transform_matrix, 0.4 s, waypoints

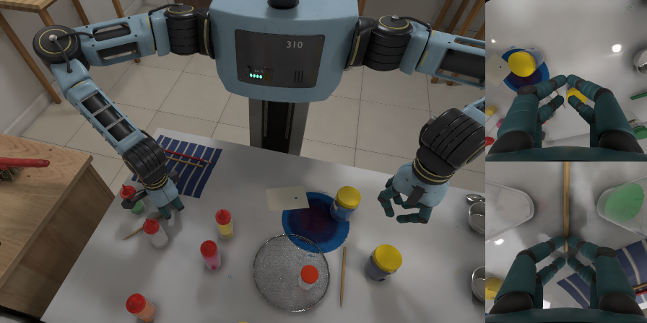R 393 -243 15, 0 0 -100, -66 -75 0, 3, tips 19 -10 130, 19 10 131, -19 9 131, -19 -9 131. L 389 290 164, 0 0 -100, 43 90 0, 0, tips 19 8 131, 19 -7 130, -19 -11 131, -19 11 131. Base. Camera 730 46 735, -58 -14 -80, -18 98 -4
right matrix: 0.753 -0.658 -0.002 0.393 -0.658 -0.753 0.002 -0.243 -0.003 0.000 -1.000 0.015; gripper: 0.003; thumb: 0.019 -0.010 0.130; index: 0.019 0.010 0.131; middle: -0.019 0.009 0.131; ring: -0.019 -0.009 0.131
left matrix: -0.902 0.432 0.000 0.389 0.432 0.902 0.000 0.290 0.000 0.000 -1.000 0.164; gripper: 0.000; thumb: 0.019 0.008 0.131; index: 0.019 -0.007 0.130; middle: -0.019 -0.011 0.131; ring: -0.019 0.011 0.131
base: 0.000 0.000 0.000

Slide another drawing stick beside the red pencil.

right matrix: 0.681 -0.732 -0.003 0.382 -0.732 -0.681 -0.001 -0.209 -0.001 0.002 -1.000 0.015; thumb: 0.019 -0.010 0.131; ring: -0.019 -0.011 0.132
left matrix: -0.902 0.432 -0.001 0.389 0.432 0.902 0.000 0.290 0.001 0.000 -1.000 0.164; thumb: 0.019 0.009 0.131; index: 0.019 -0.005 0.130
